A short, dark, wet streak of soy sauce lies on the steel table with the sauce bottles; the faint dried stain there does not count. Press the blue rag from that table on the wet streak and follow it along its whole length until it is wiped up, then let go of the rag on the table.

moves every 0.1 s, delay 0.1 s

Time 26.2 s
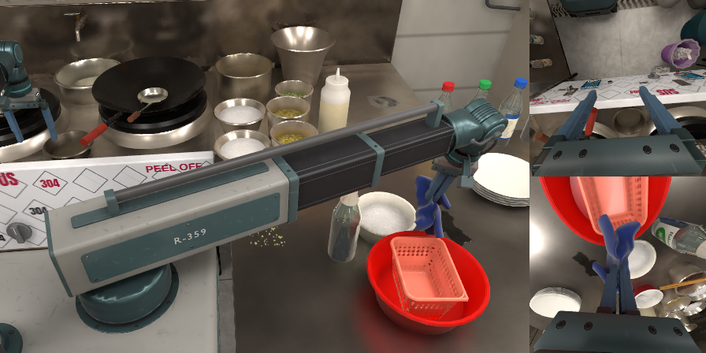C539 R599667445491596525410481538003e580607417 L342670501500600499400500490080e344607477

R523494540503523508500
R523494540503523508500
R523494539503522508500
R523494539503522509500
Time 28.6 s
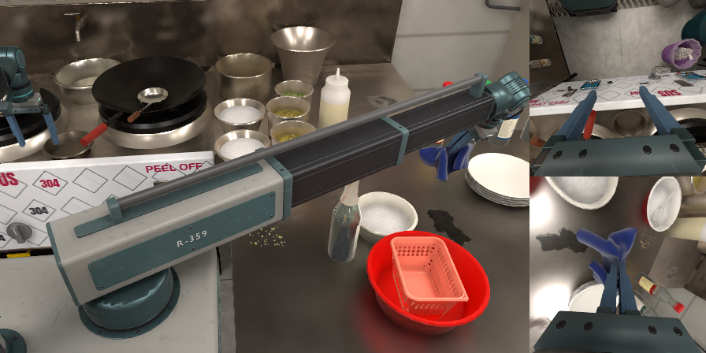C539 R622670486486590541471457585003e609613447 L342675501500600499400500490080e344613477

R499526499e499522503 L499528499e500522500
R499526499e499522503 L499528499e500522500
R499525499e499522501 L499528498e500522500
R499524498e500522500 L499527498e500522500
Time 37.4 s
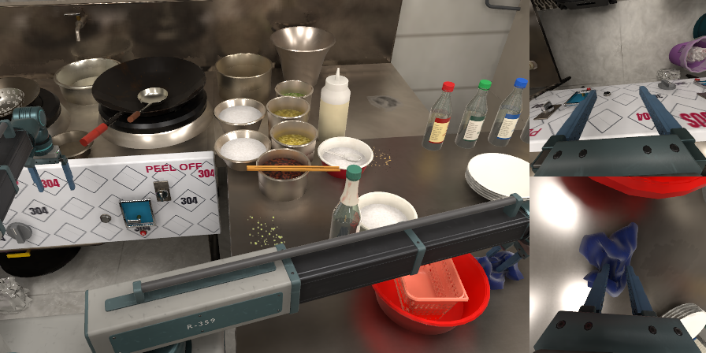C539 R642713428491596526468473591030e623652405 L342715501500600499400500490080e344652477

R499487499e500489500 L500488500e501489500
R499479499e501482500 L499480499e500482500
R499473499e501478499 L499474499e500478500
R499468499e502477497 L499469499e500477500
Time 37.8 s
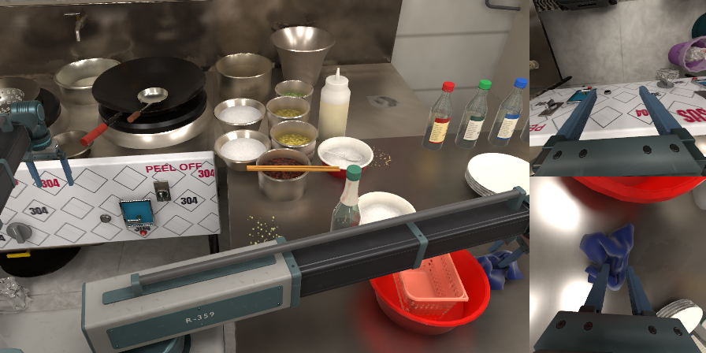C539 R642704428491596527468472591030e623645405 L342707501500600499400500490080e344645477

R500469499e502478497 L499470499e500478500
R500470499e501478499 L499470499e500478500
R499471500e500478501 L499471499e500478500
R499471500e500478501 L500471499e500478500
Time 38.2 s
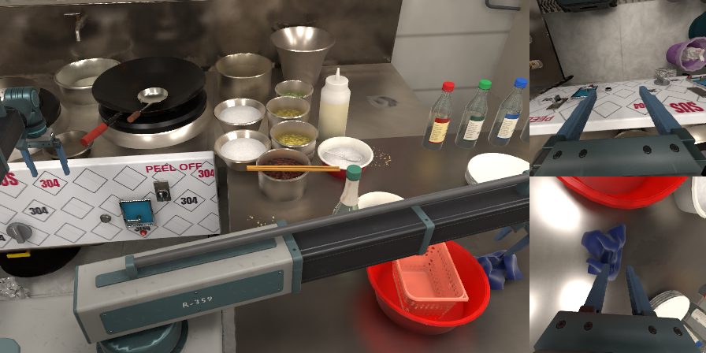C539 R643695428491596527468471590030e623635404 L342698501500600499400500490080e344635477

R499470499e500478500 L500470499e501478500
R499472499e500478500 L499472499e500478500
R499478499e499479503 L499478499e500479500
R499486499e500488503 L499487500e500488500
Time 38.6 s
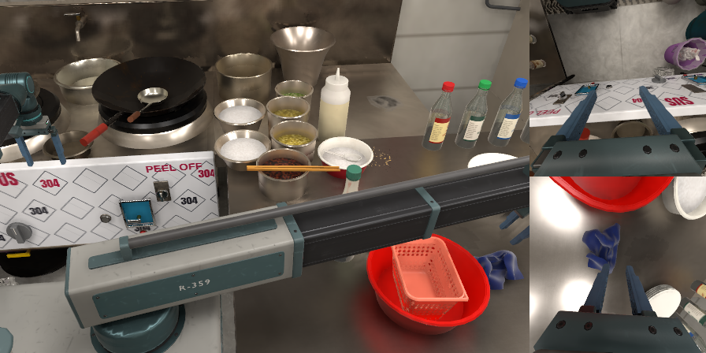C539 R642686428491596526468472591030e623625405 L342688501500600499400500490080e344625477

hold
R500499499
hold
L499499499
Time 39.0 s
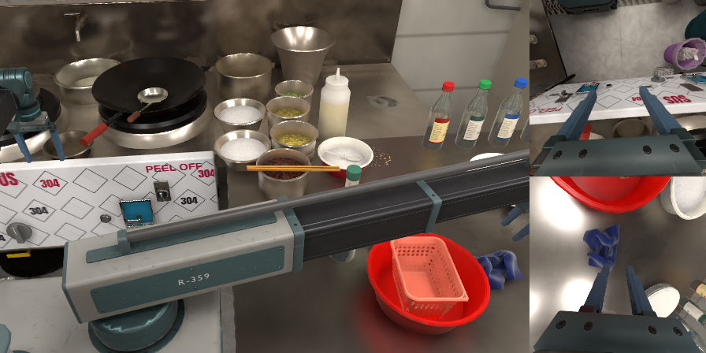C539 R643685428491596526468473591030e623624405 L342687501500600499400500490080e344624477

hold
hold
hold
hold
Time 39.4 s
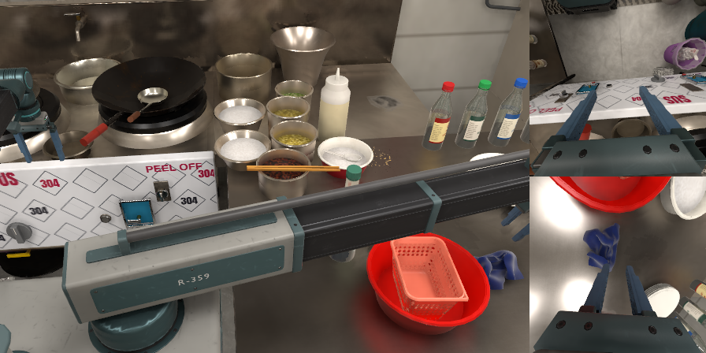C539 R643685428491596526468473591030e623624405 L342687501500600499400500490080e344624477

hold
hold
hold
hold
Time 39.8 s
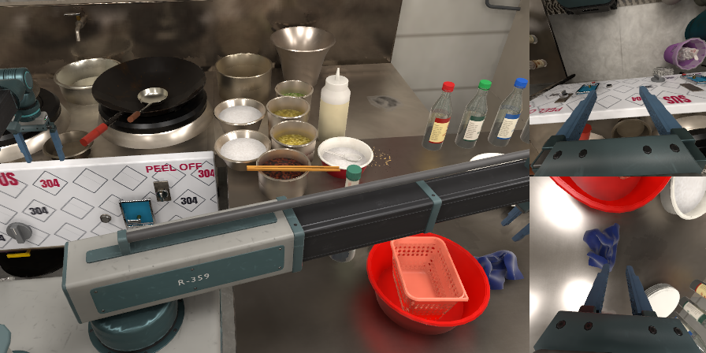C539 R643685428491596526468473591030e623624405 L342687501500600499400500490080e344624477

hold
hold
hold
hold
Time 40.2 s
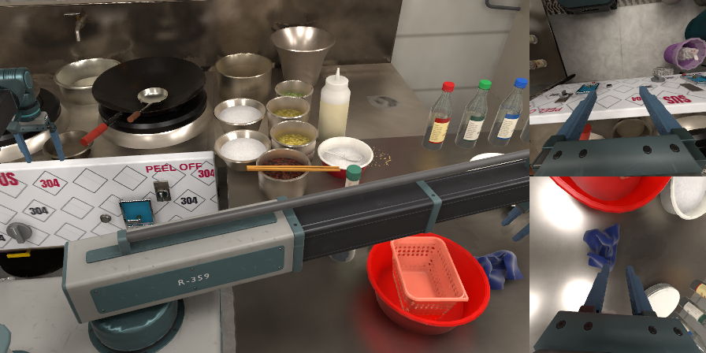C539 R643685428491596526468473591030e623624405 L342687501500600499400500490080e344624477

hold
hold
hold
hold
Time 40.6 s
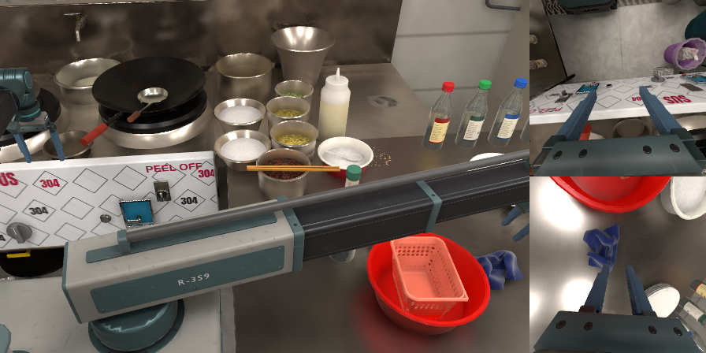C539 R643685428491596526468473591030e623624405 L342687501500600499400500490080e344624477

done
